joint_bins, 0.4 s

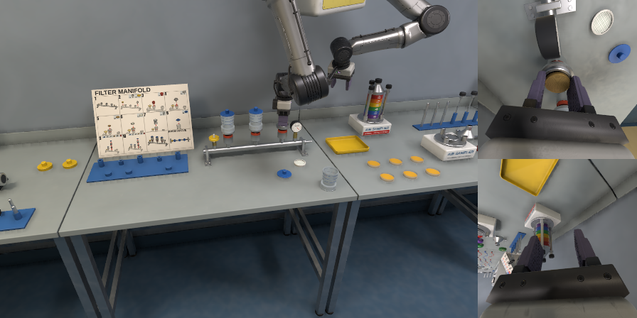R joints -57 23 -38 135 -42 -92 123, -10 -209 287, 9 -41 -91, 98 21 0, 53. L joints -31 2 -39 105 -18 -80 74, 108 23 154, 0 0 -100, -58 81 0, 39. Torso joints 691. Base. Camera -655 1032 732, 61 -59 -52, -70 -71 -1

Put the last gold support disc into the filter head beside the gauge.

128 128 128 128 128 128 128 145 128 128 128 126 128 129 128 78 128 128 128 128
